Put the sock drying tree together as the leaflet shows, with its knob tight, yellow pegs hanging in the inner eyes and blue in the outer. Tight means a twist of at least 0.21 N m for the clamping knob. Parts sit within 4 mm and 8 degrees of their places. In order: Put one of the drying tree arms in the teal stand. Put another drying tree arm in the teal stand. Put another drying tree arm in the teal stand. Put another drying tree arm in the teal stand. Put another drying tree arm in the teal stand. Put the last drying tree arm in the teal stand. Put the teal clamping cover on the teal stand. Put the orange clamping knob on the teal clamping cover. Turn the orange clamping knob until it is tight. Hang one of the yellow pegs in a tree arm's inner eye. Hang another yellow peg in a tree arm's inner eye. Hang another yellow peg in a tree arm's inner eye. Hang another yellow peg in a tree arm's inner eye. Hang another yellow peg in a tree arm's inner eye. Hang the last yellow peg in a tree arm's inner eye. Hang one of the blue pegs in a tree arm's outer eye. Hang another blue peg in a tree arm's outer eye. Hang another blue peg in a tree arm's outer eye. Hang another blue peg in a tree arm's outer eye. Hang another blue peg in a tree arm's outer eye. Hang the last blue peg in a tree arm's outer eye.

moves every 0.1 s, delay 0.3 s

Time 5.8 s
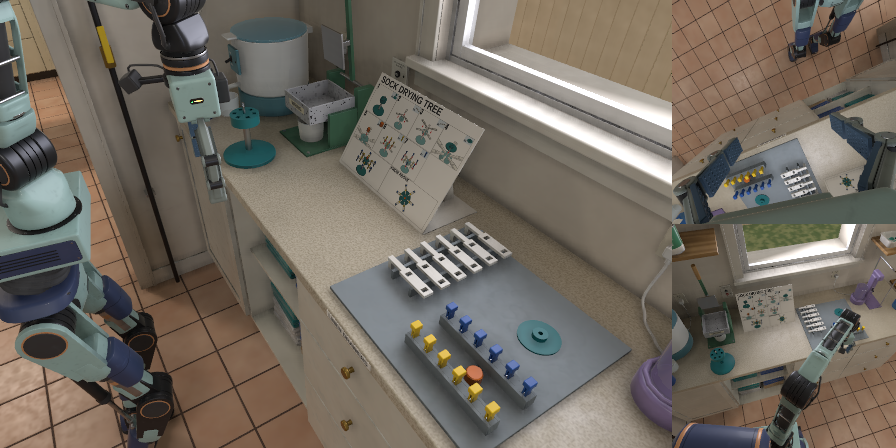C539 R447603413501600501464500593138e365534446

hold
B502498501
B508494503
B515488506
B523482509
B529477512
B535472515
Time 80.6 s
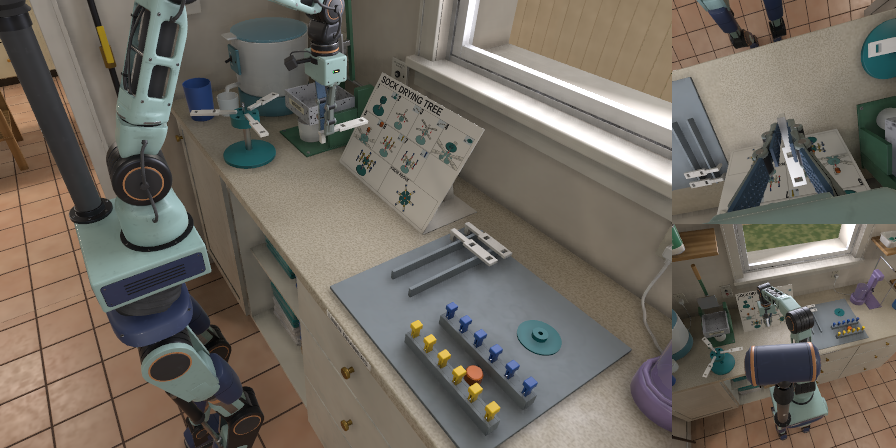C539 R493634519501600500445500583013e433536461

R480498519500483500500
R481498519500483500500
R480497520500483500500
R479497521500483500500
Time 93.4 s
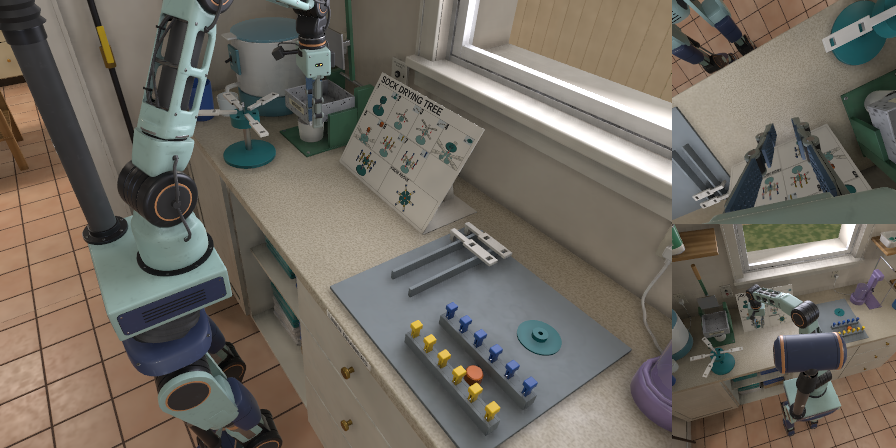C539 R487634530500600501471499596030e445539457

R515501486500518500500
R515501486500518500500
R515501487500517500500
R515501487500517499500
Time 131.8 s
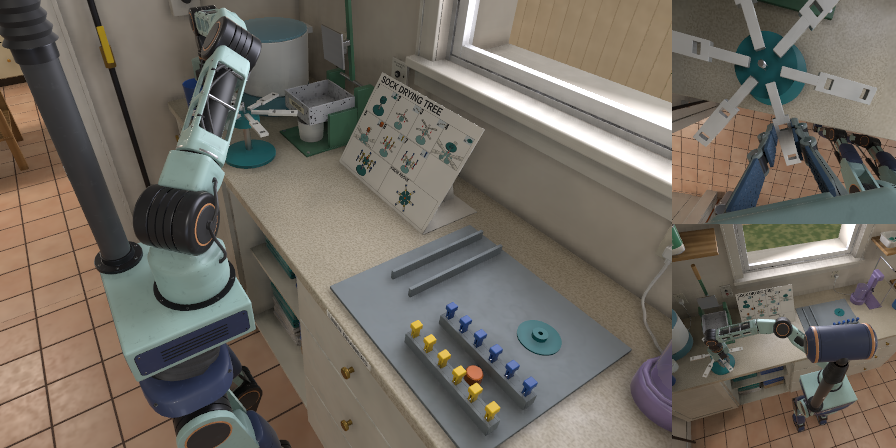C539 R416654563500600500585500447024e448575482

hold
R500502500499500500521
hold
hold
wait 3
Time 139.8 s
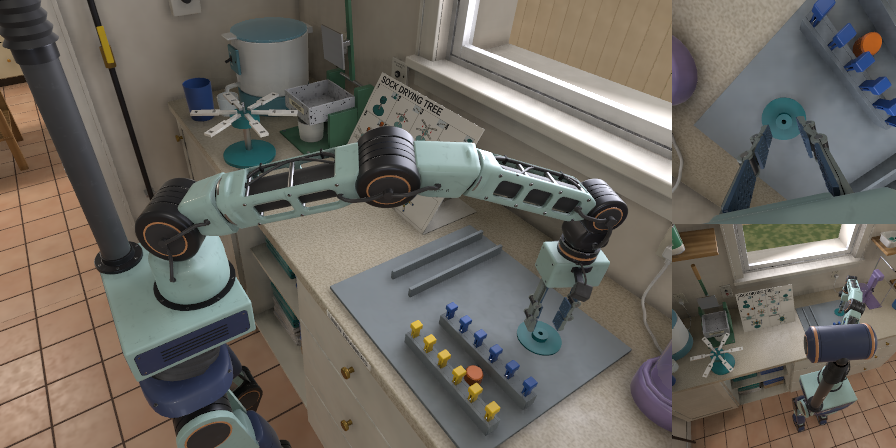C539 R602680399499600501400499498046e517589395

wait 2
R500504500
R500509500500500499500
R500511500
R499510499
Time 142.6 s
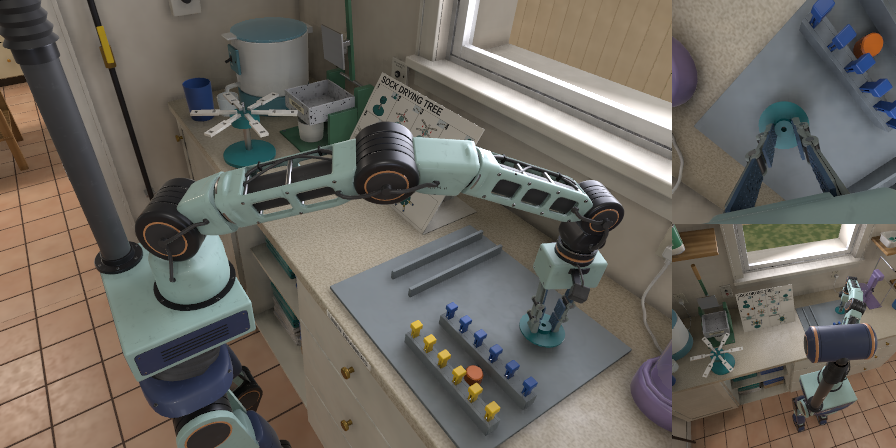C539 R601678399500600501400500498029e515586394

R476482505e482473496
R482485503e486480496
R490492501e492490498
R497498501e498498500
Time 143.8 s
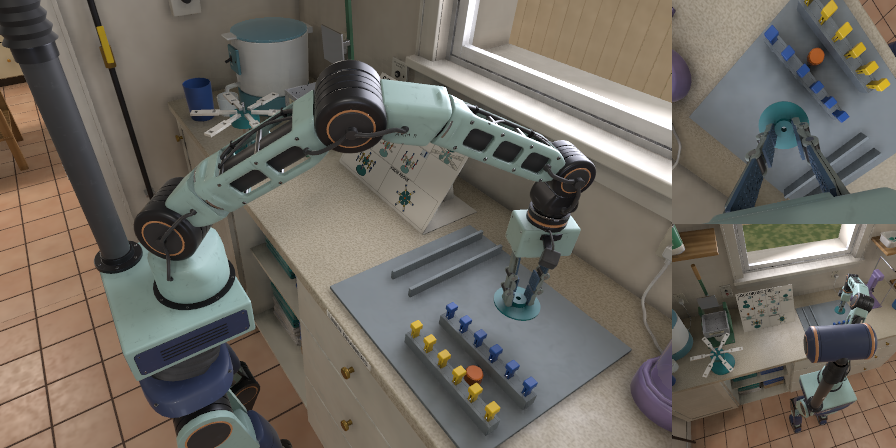C539 R585663402500600501400500498029e503564393

B499532501
B499532500
B499531500
B499528501
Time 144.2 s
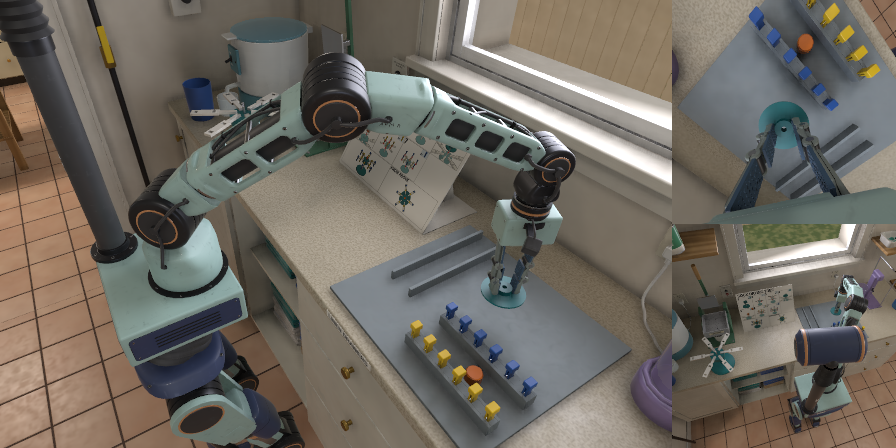C539 R580663411500600501400500497029e497564402

B499523501
B499517500
B500510500
hold
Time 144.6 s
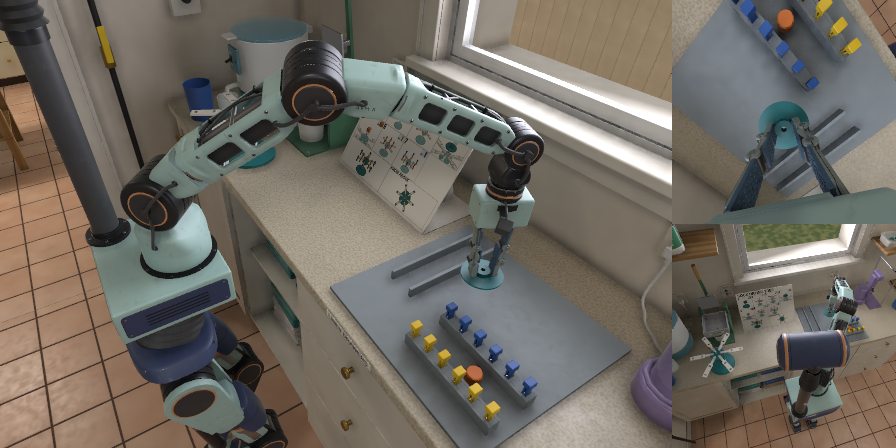C539 R573663423500600501400500497029e490564413

hold
hold
hold
hold
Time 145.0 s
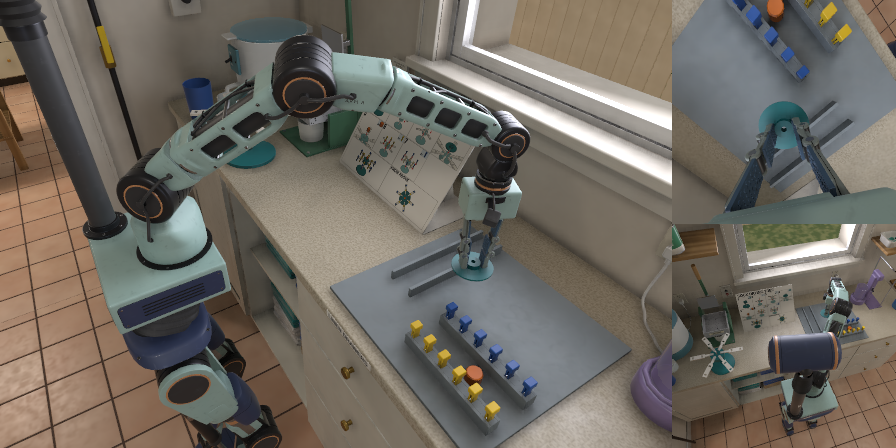C539 R570663427500600501400500497029e487564418

R493497506500499500500
R486494513500497500500
R481491519500496500500
R478490522500495500500
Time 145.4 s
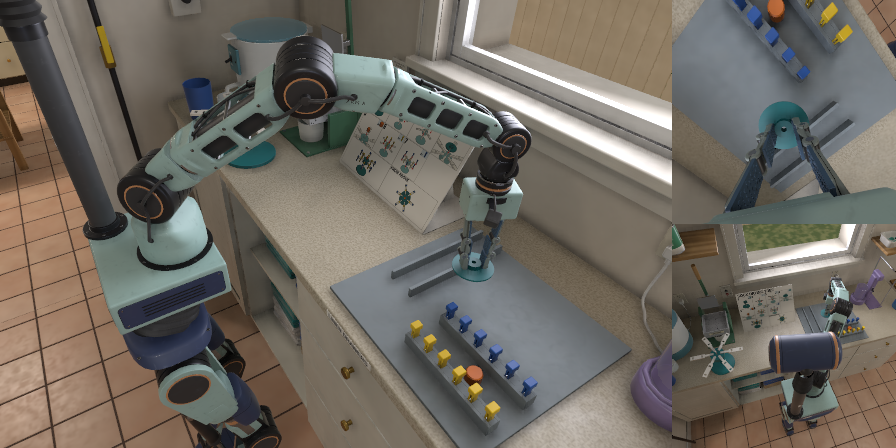C539 R570663427500600501400500497029e488564417

R473489525500494501500
R468487529500493501500
R466486530500492501500
R466486531500491501500
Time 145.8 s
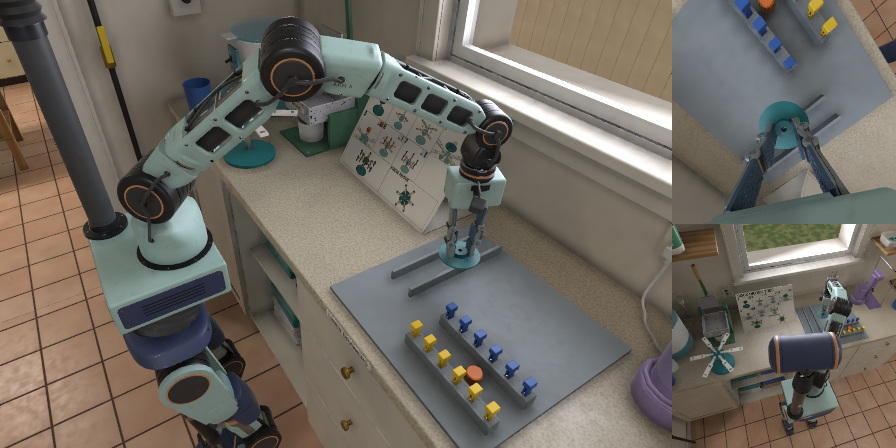C539 R563660434500600501400500491029e482557420

R466486532500490501500
R467486531500490501500
R466486532500489501500
R467487531500489501500
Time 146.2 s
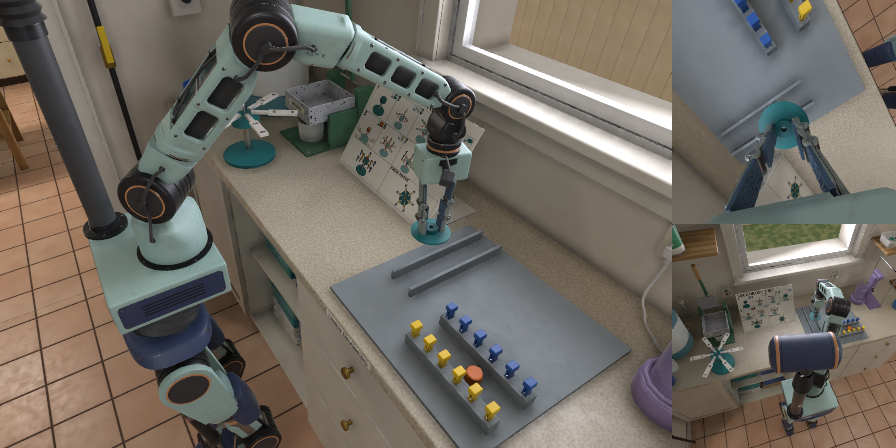C539 R548654448500600501402500479029e471547424

R467487531500489501500
R466487532501489501500
R466487532501489500500
R466487532500488500500
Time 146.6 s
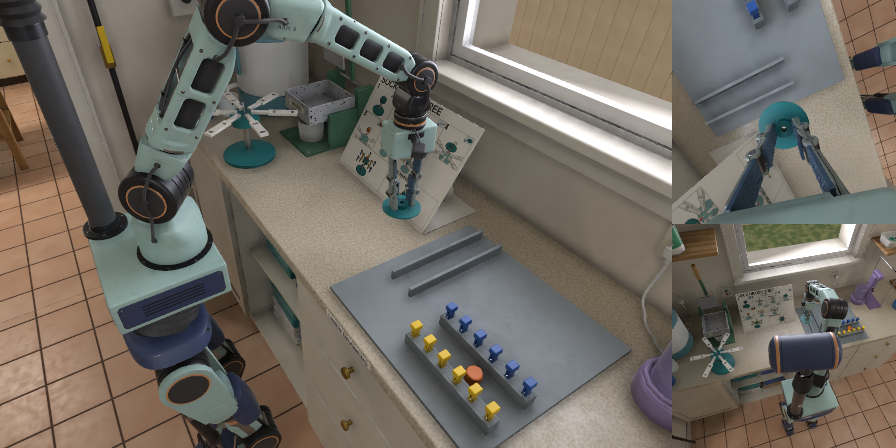C539 R533648462500600500407500464029e461540429

R467488532500488501500
R466489534500488501500
R466490533500488501500
R468491533500488501500
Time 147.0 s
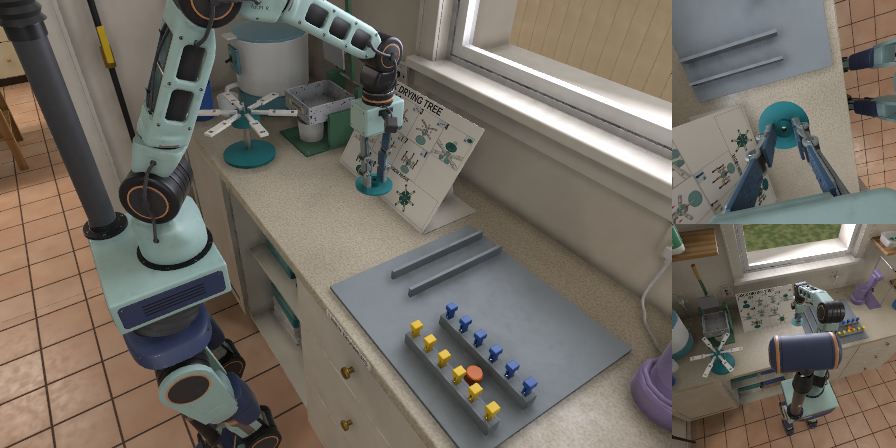C539 R519643476500600500415500448029e451536432

R468491535500487501500
R467492536500488500500
R468493535501488500500
R468493535501488501500
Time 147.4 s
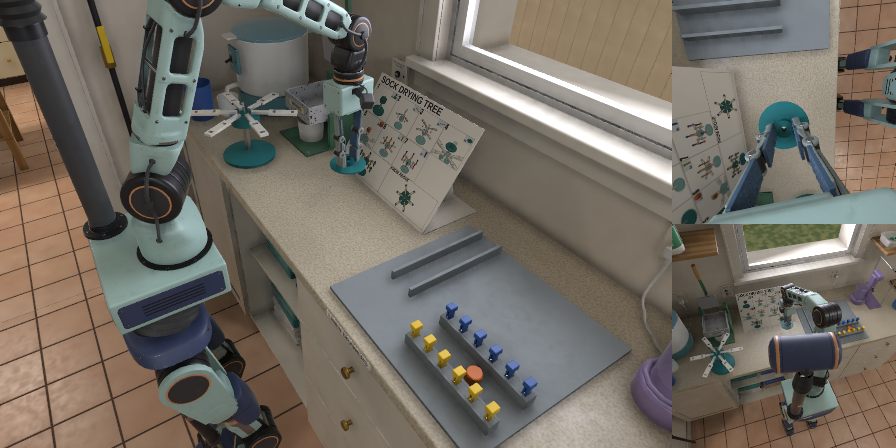C539 R504638491499600500426500433029e445534436

R468493536500488501500
R469495536500488500500
R469496537501489500500
R469497537501489500500e511506514
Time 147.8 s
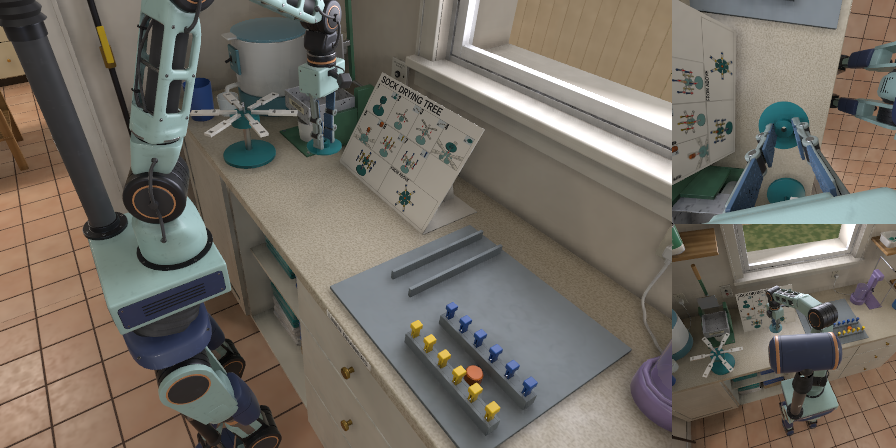C539 R491635505500600500438500422029e442533440

R469498537500489501500
R470498537500490501500
R469498539501490500500
R469499538501490500500
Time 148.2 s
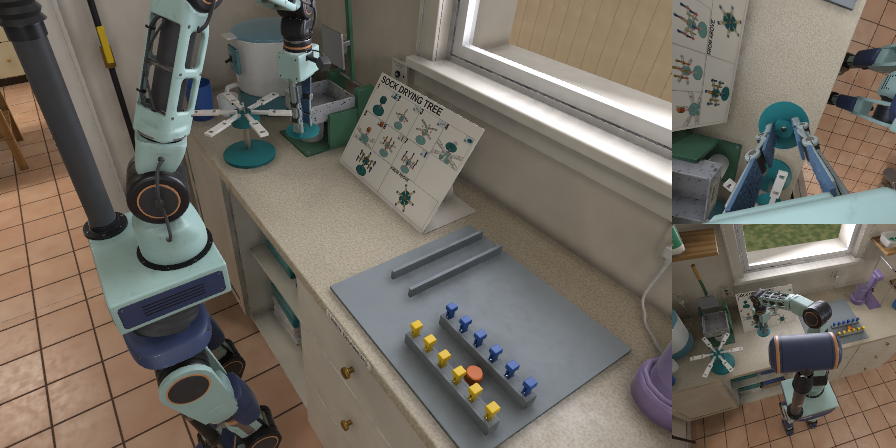C539 R476633523500600500454500411029e445535446

R470500539501491500500
R472501538501492500500
R471500538501492500500
R470499539501492500500
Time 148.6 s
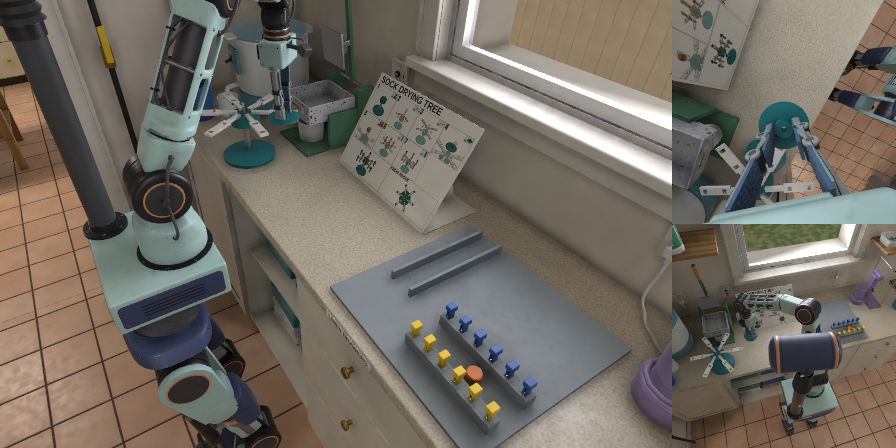C539 R463632540499600499469499405029e450540456

R470499539500494500500
R471499538500496501500
R471500538
R471500538
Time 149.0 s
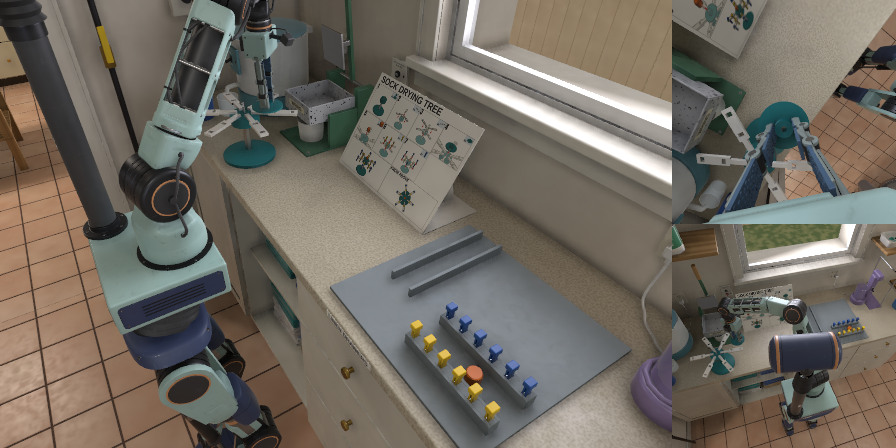C539 R450632557500600499481499402029e452547471

R473501535
R475503531
R482509522
R489515514
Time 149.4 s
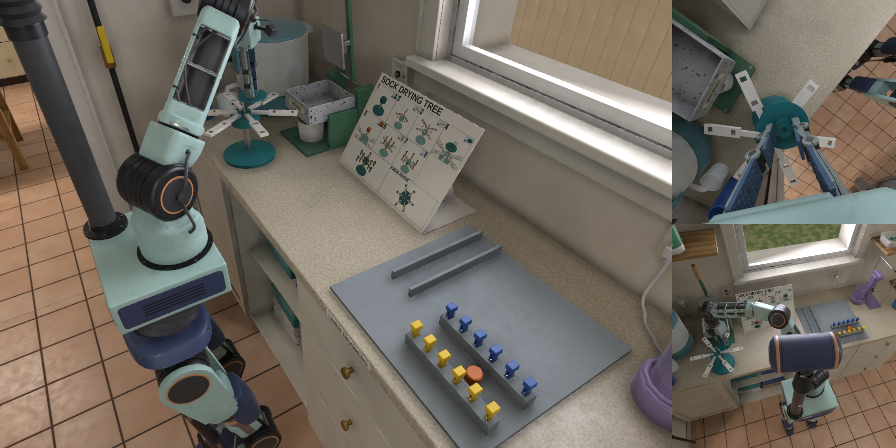C539 R438632574499600499484498401029e447557487

R495514507
R499510503501500500500
R500506500
R500504500
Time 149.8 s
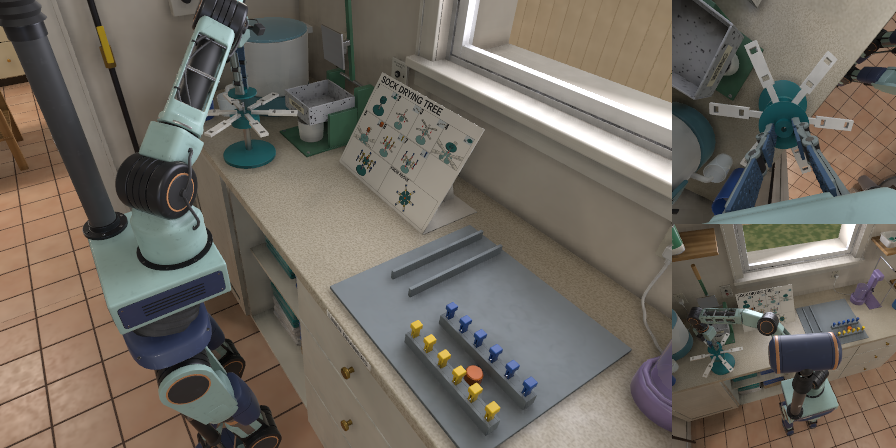C539 R429635584499600499484499401029e441565497

hold
hold
R500500499
hold
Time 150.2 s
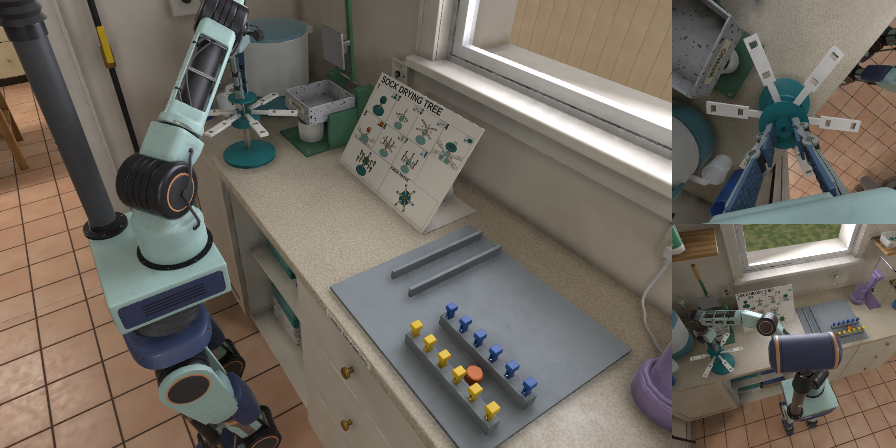C539 R429639585499600500484499401029e442566498

R500500500
hold
hold
hold
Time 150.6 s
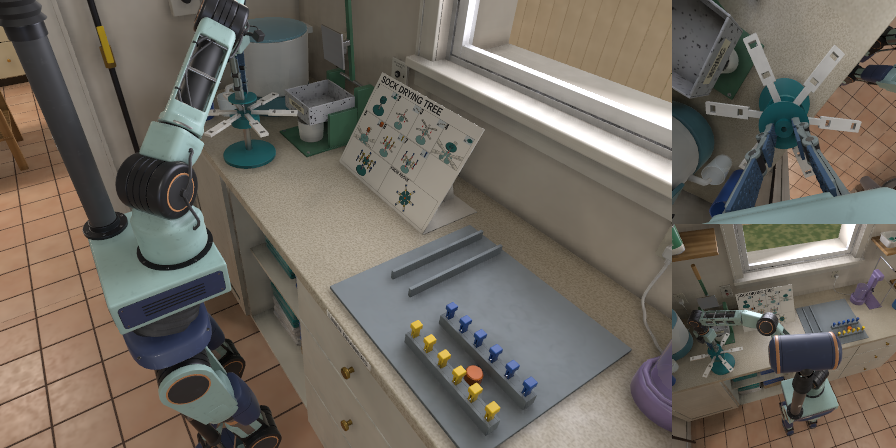C539 R429639585499600500484499401029e442566498

R500502499
R500503499
R500502499
R500502499
R500503500
R500503501
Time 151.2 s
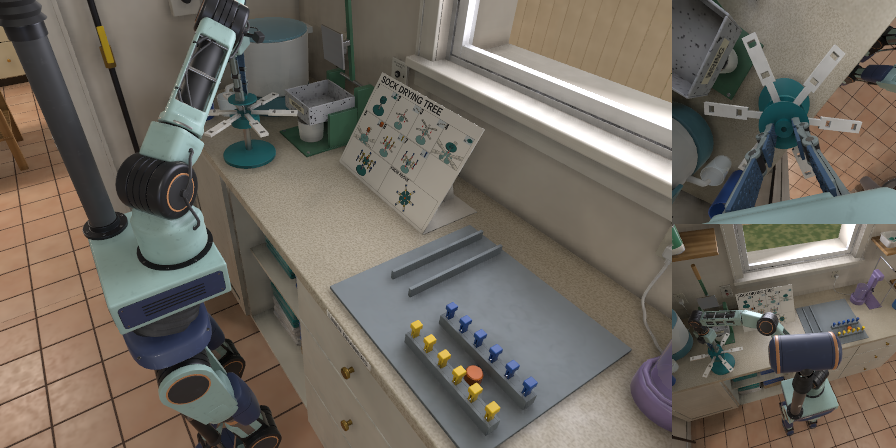C539 R429640585499600500484499401029e442566498

R500503500
R500503500
R500503500
R500503500
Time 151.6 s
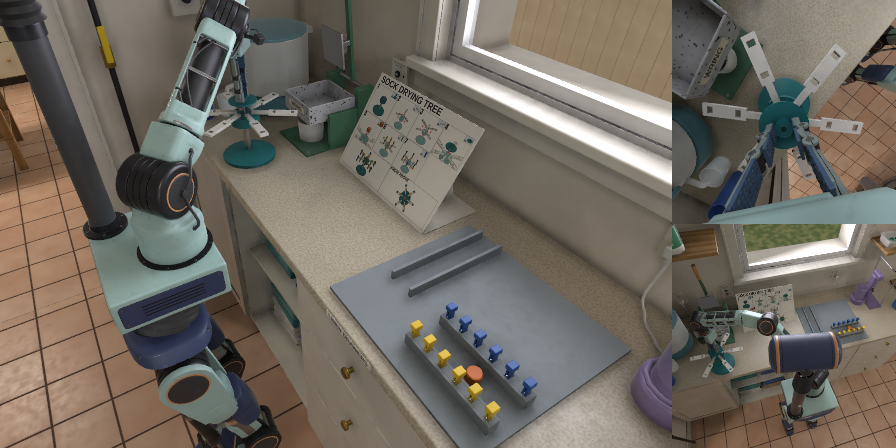C539 R429641585499600500484499401029e442566498

R500503500
R500502500
hold
hold
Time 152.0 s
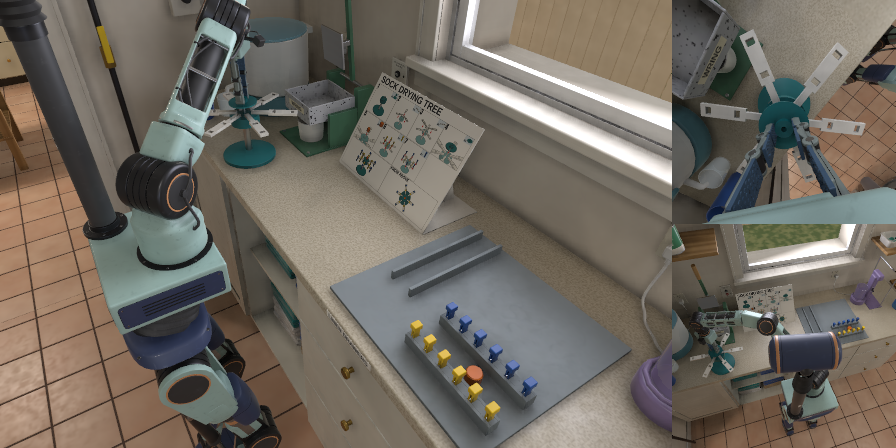C539 R429642585499600500484499401029e442566498

hold
R500500500
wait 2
R500502499
R500505499
R500506500
R500507501
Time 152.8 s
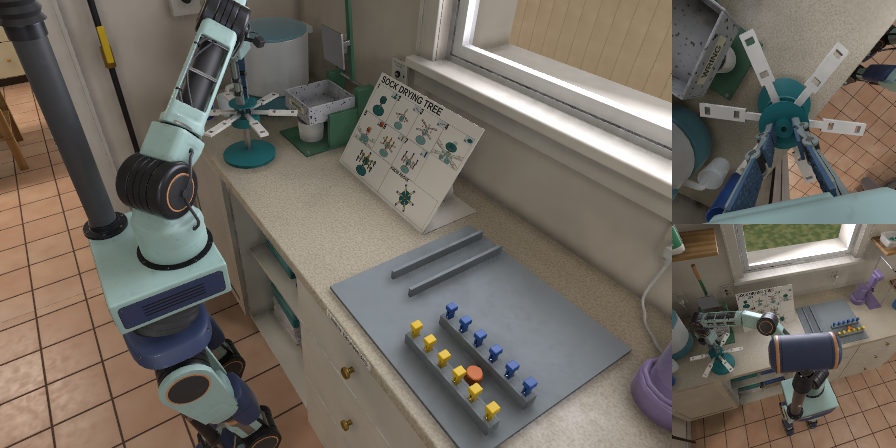C539 R429643585499600500484499401029e443566498

R500507500
R500506500
R501506500
R500506500
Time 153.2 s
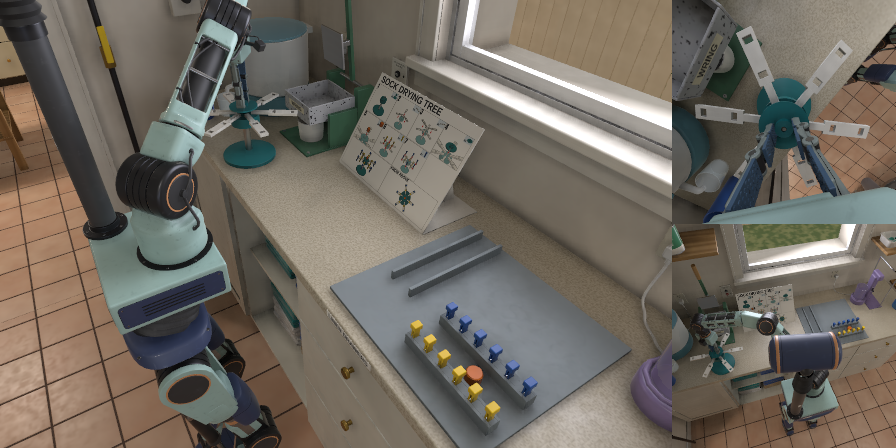C539 R429646585499600500484499401029e443567498

R500505499
R500503499
R500502500
R500502500
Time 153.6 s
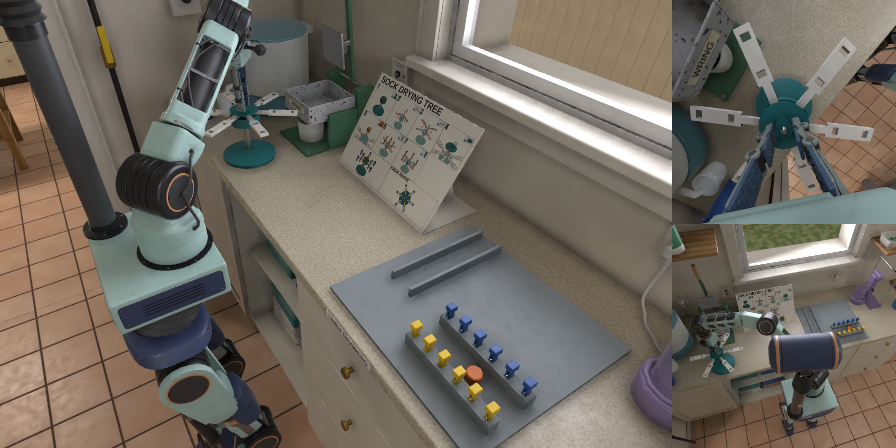C539 R429648584499600499484499401029e443567498

hold
R500503500
hold
hold
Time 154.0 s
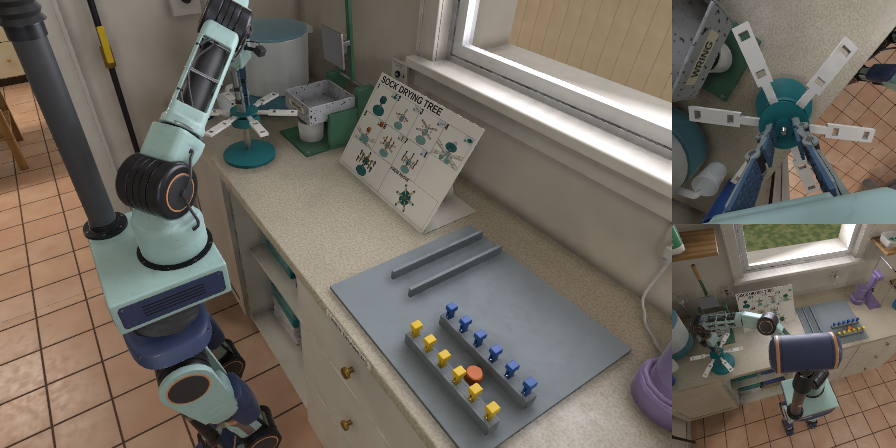C539 R429649584499600500484500401029e444567498

R500502500500500500517
hold
hold
hold
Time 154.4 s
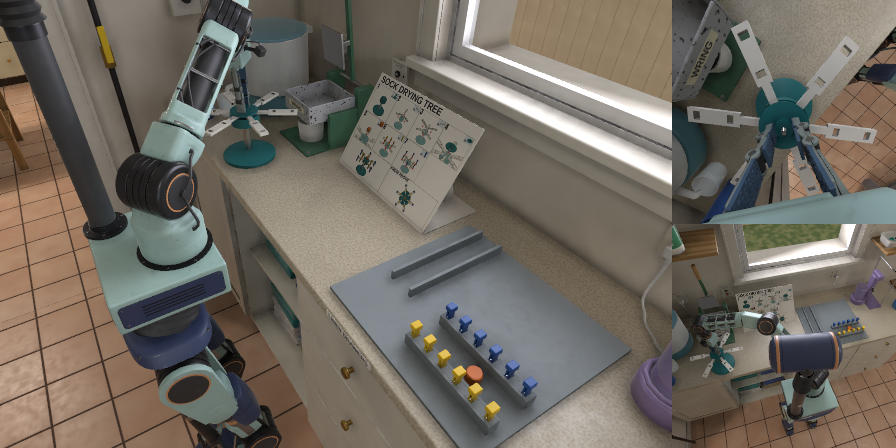C539 R429649584499600500484500401029e444567498

R500501500
R500495500
R500488500
R499479500
